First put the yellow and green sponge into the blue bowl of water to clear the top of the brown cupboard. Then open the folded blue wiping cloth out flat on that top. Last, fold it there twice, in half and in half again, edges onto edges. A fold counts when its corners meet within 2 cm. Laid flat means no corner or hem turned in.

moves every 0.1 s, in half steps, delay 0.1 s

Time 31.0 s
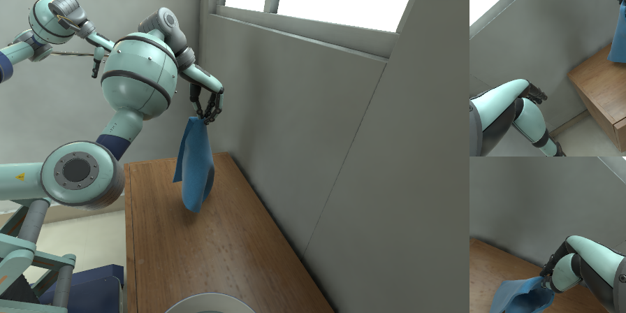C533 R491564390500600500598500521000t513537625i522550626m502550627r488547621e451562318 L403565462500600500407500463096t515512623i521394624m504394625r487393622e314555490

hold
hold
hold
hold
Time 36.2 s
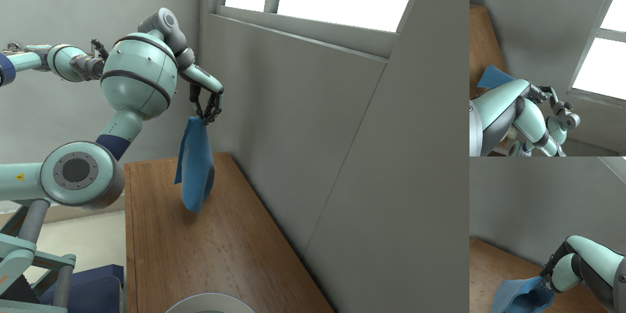C533 R491565390500600500598500521000t513537625i522550626m502550627r488547621e451562318 L432538419542437434414450493096t515512623i521394624m504394625r487393622e319565490

L544522570396476544500
L539534563391478546500
L531544551392480543500
L524550534398482541500
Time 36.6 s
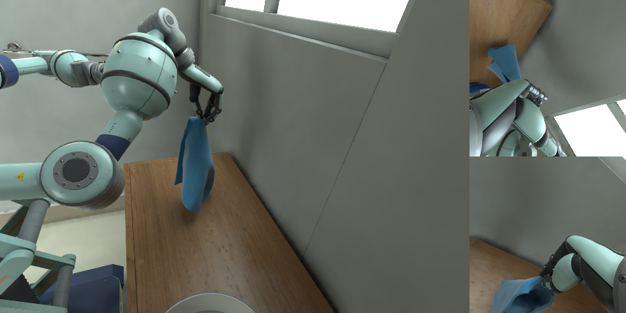C533 R491565390500600500598500521000t513537625i522550626m502550627r488547621e451562318 L442544435571429497433431527096t515512623i521394624m504394625r487393622e325569490

L515554520403484538500
L507554508409486536500e548514493
L501554497414486534500e544510494
L494552489420484532500
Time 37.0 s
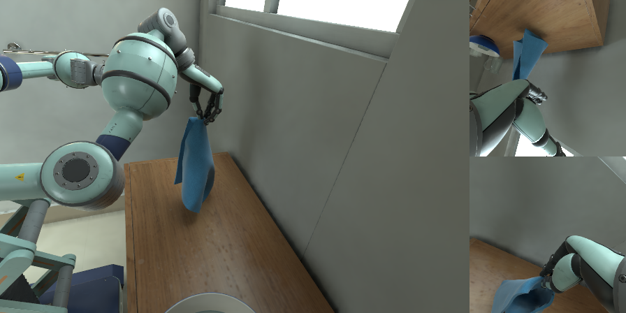C533 R491565390500600500598500521000t513537625i522550626m502550627r488547621e451562318 L446557441584467544445447565096t515512623i521394624m504394625r487393622e333572489

L490552482426484530500
L486550477432484530500
L481546473438484530500
L478542469443484531500
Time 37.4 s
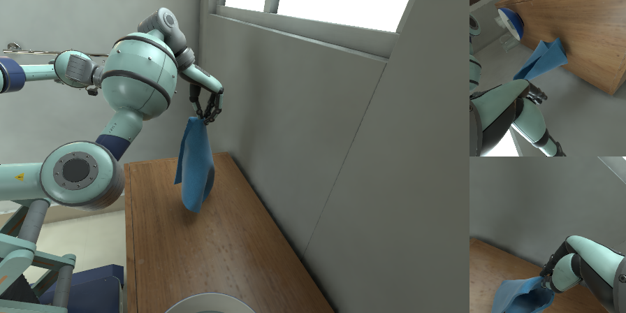C533 R491565390500600500598500521000t513537625i522550626m502550627r488547621e451562318 L444570438580514559446474580096t515512623i521394624m504394625r487393622e340574488

L476540470448484529500
L474534471454484527500
L472530471460484526500
L472526471465486522500
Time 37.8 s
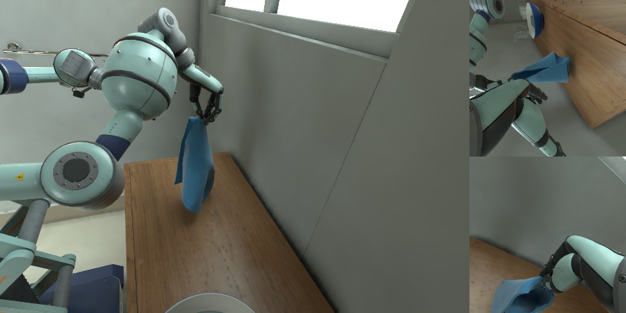C533 R491565390500600500598500521000t513537625i522550626m502550627r488547621e451562318 L439580432566551555440492580096t515512623i521394624m504394625r487393622e345576486

L475522474471488520500
L476516478475488519500
L479512481480490517500
L480510483483492514500
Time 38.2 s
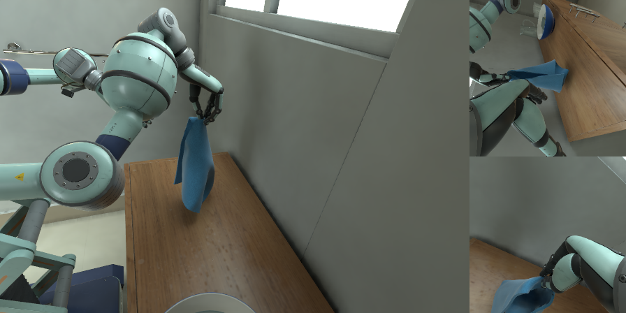C533 R491565390500600500598500521000t513537625i522550626m502550627r488547621e451562318 L433586426552571548434499575096t515512623i521394624m504394625r487393622e349578485

L485508486487492511500
L488504489490494507500
L492500494496498506500
L495500497499500503500
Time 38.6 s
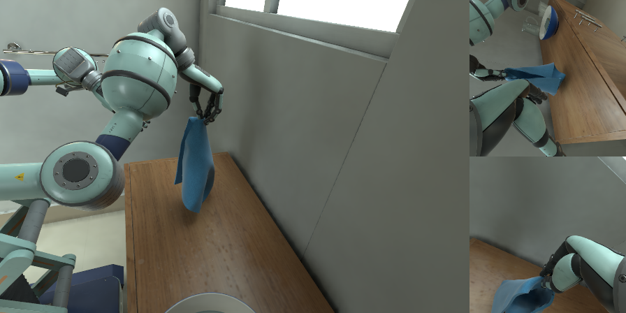C533 R491565390500600500598500521000t513537625i522550626m502550627r488547621e451562318 L430588424545578543430500572096t515512623i521394624m504394625r487393622e351578484

hold
hold
hold
hold
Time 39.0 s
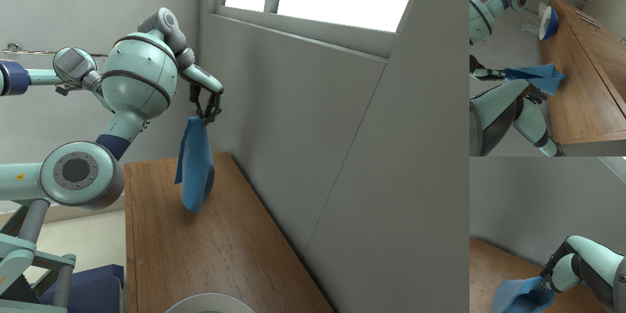C533 R491565390500600500598500521000t513537625i522550626m502550627r488547621e451562318 L430588424544579543430500572096t515512623i521394624m504394625r487393622e351578484

hold
L495496497
L494496496
hold
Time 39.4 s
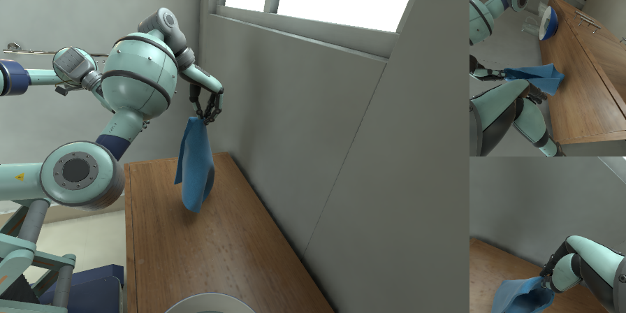C533 R491565390500600500598500521000t513537625i522550626m502550627r488547621e451562318 L430588424544579543430500572096t515512623i521394624m504394625r487393622e351578484

hold
hold
hold
hold
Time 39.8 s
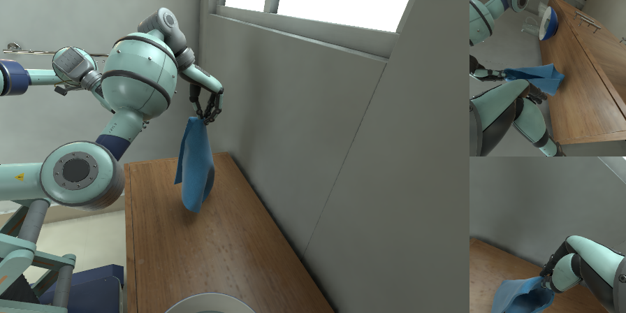C533 R491565390500600500598500521000t513537625i522550626m502550627r488547621e451562318 L430588423544579543430500572096t515512623i521394624m504394625r487393622e351578484

L508508480501502497500t500498501i500502501m500502500r500503500
L523520461504504494500t500495501i500505501m500506500r500506500
L538534442508506491500t500491501i500509501m500509500r500509500
L548542428511508488500t500490501i500510500m500511500r500510500
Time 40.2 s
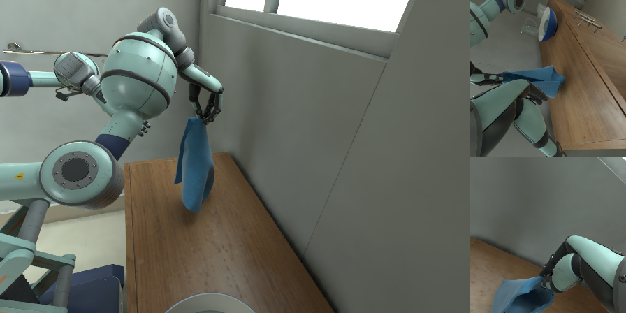C533 R491565390500600500598500521000t513537625i522550626m502550627r488547621e451562318 L434591418547577544432500573095t515508624i521399625m504398625r488398622e355580482

R497498499 L552546420510510486500t500489500i500510500m500511500r500510500
L551548418510510486500t500490500i500510500m500511500r500510500
L551548418510510486500t500489500i500510500m500511500r500511500
L550548421512510486500t500489500i500511500m500511500r500511500
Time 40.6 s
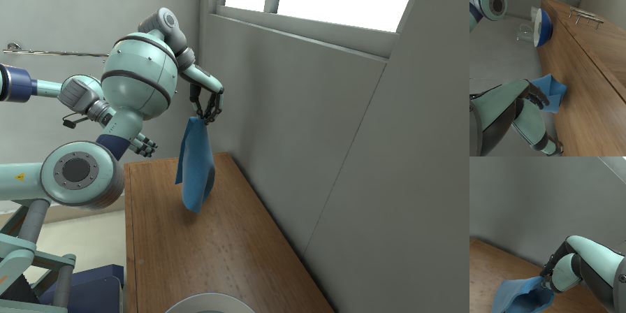C533 R491565390500600500598500521000t513537625i522550626m502550627r488547621e451562318 L446601402556569546436500577068t515495624i521412625m504412625r488411622e370590471

L549546425512510486500t500497500i500501500m500501500r500506500
L545540437510508486500t501485498i500508499m500504499r500505500e533526454
L542532459507506489500t499500500i500502500m500502500r500502500
L538524480t499498500i500504500m500505500r500503500
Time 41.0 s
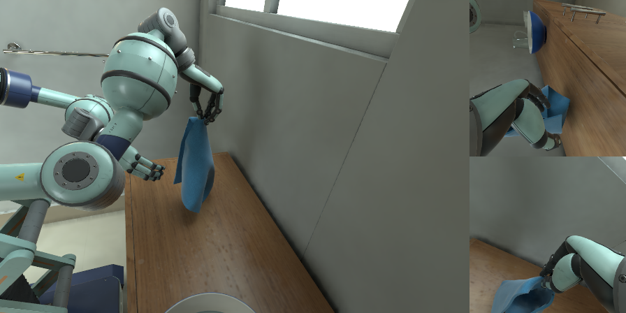C533 R491565390500600500598500521000t513537625i522550626m502550627r488547621e451562318 L457610388565559548441500581048t516483624i521421625m504419625r488420622e380597459

L537516498501504497500t500493499i500505500
L537512511t502478496i500512498m500505499
L536508520t500498500i500501500m500501500
L533508523t499509501i500496500
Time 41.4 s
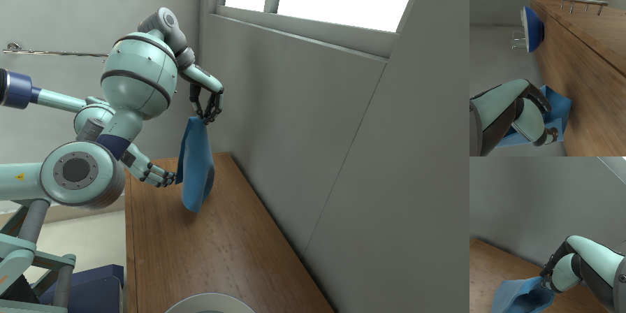C533 R491565390500600500598500521000t513537625i522550626m502550627r488547621e451562318 L465613388567557547442500582029t516471622i521430624m504424625r488422622e382598456

L531506524i500493501
L526504521
L514502512
hold
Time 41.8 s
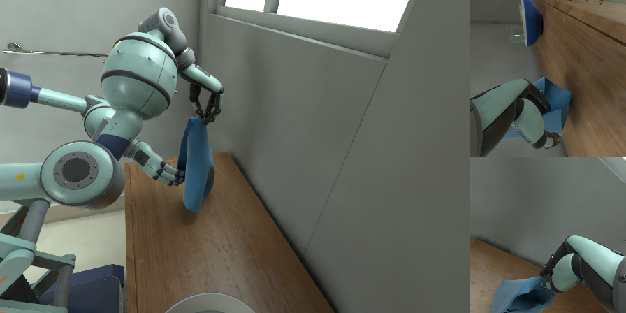C533 R491565390500600500598500521000t513537625i522550626m502550627r488547621e451562318 L472615393567557547442500582045t515483624i521423625m504423625r488422622e381597458

hold
L497498497
hold
hold
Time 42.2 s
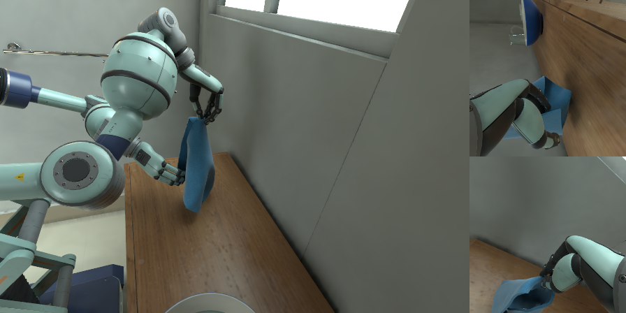C533 R491565390500600500598500521000t513537625i522550626m502550627r488547621e451562318 L472615393567557547442500582046t514484624i521423625m504423625r488422622e381597458

hold
Lt501496500i500503500m500503500r500504500
Lt501494500i500505500m500505500r500505500
Lr500505500
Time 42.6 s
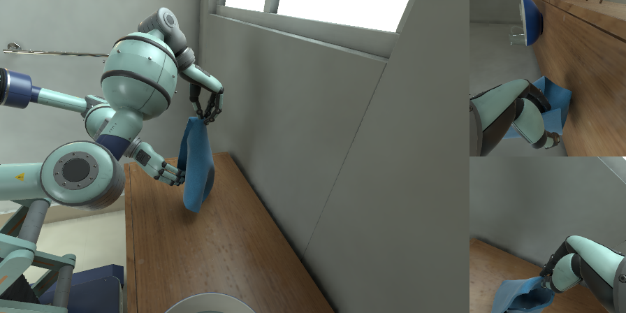C533 R491565390500600500598500521000t513537625i522550626m502550627r488547621e451562318 L472615393567557547442500582042t515482624i521424625m504425625r488424622e381597458

Lt500496500i500505500m500505500r500505500
Lt500497500i500504500m500505500r500505500
Lt500497500i500505500m500505500r500505500
Lt500497500i500504500m500505500r500505500
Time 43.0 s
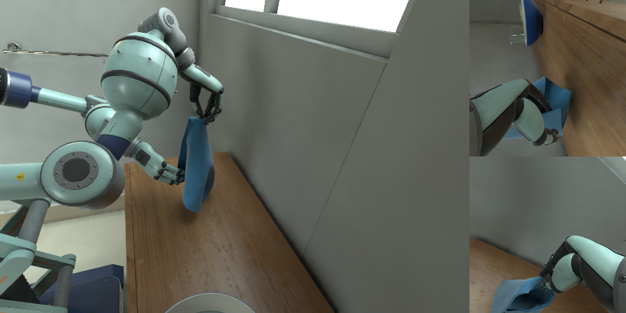C533 R491565390500600500598500521000t513537625i522550626m502550627r488547621e451562318 L472615393567557547442500582031t515477624i521430625m504431625r488431622e381597458

Lt500497500i500504500m500505500r500505500
Lt500496500i500505500m500505500r500505500
Lm500505500r500505500
Lt499496500i500505500m500505500r500505500
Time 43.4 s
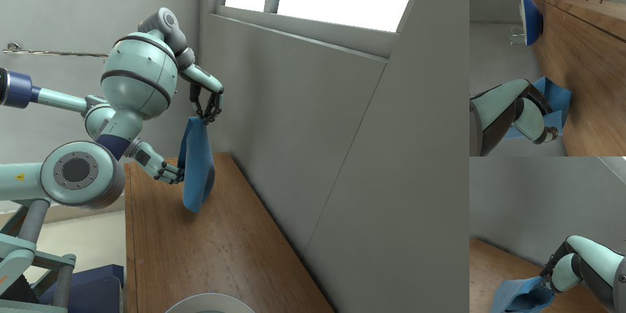C533 R491565390500600500598500521000t513537625i522550626m502550627r488547621e451562318 L472615393567557547442500582021t516473624i521436625m504437625r488437622e381597458

Lt499496500i500505500m500505500r500505500
Lt500496500i500505500m500505500r500505500
Lt500496500i500505500m500505500r500505500
Lt500496500i500505500m500505500r500505500
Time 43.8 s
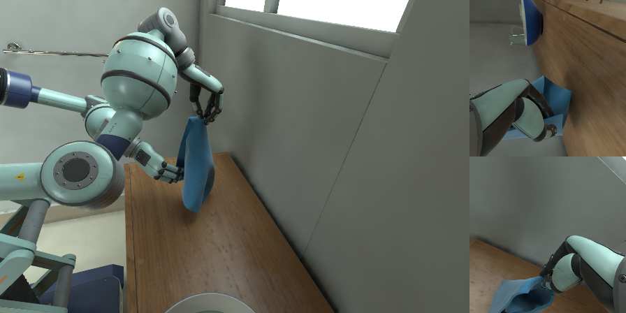C533 R491565390500600500598500521000t513537625i522550626m502550627r488547621e451562318 L472615393567557547442500582011t515469624i521442625m504443625r488443622e381597458

Lt500496500i500505500m500505500r500505500
Lt500495500i500505500m500505500r500505500
Lt500495500i500506500m500505500r500506500
Lt500494500i500506499m500505500
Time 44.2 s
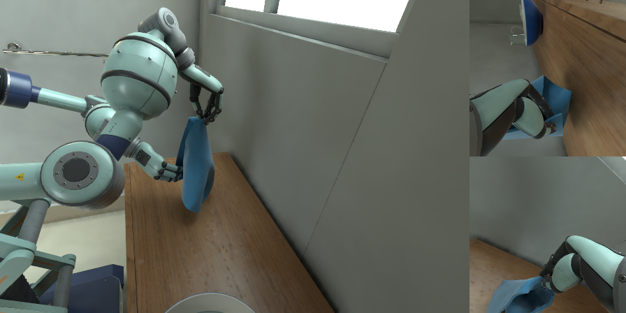C533 R491565390500600500598500521000t513537625i522550626m502550627r488547621e451562318 L472615393567557547442500582002t515465625i521447626m504449626r488449622e381597458

Lt500492499i500506498
Lt501488497i499507498m500505498
Lt503473489i498516493m501510494
Lt505461480i497524488m502514491
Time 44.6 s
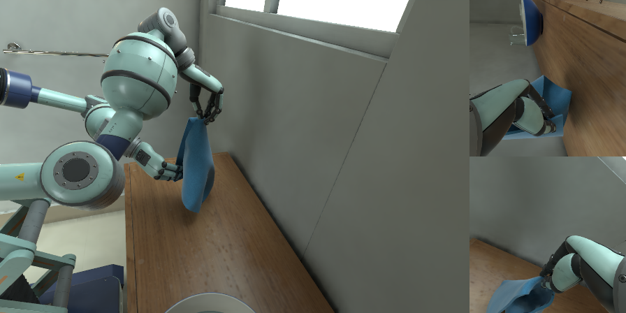C533 R491565390500600500598500521000t513537625i522550626m502550627r488547621e451562318 L472615393567557547442500582000t515464626i521449626m503449627r488453622e381597458

Lt506458477i497526487m502515491
hold
hold
Lt505461478
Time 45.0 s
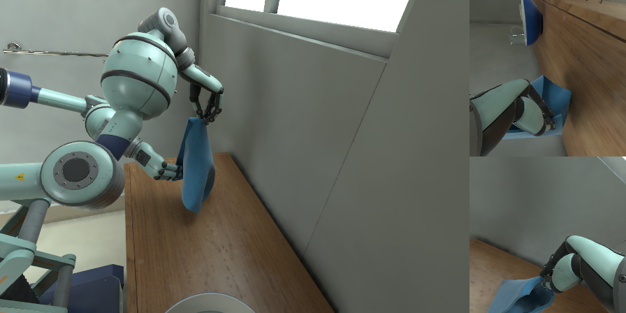C533 R491565390500600500598500521000t513537625i522550626m502550627r488547621e451562318 L472615393567557547442500582000t515461624i521451625m503450626r488453622e381598458

hold
hold
hold
hold
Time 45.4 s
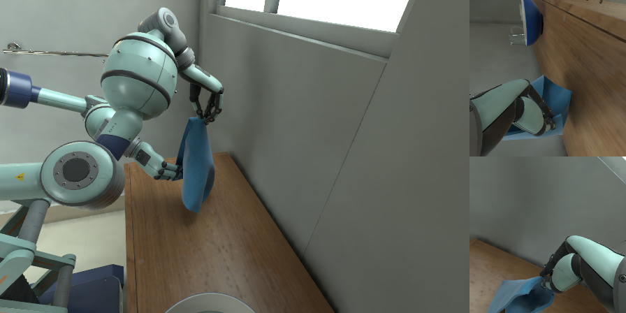C533 R491565390500600500598500521000t513537625i522550626m502550627r488547621e451562318 L472615393567557547442500582000t516461624i521451625m503450626r488453622e381597458

hold
hold
hold
hold
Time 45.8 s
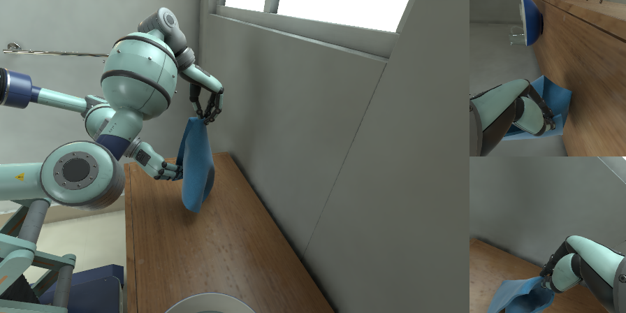C533 R491565390500600500598500521000t513537625i522550626m502550627r488547621e451562318 L472615393567557547442500582000t516461624i521451625m503450626r488453622e381597458

hold
hold
hold
hold
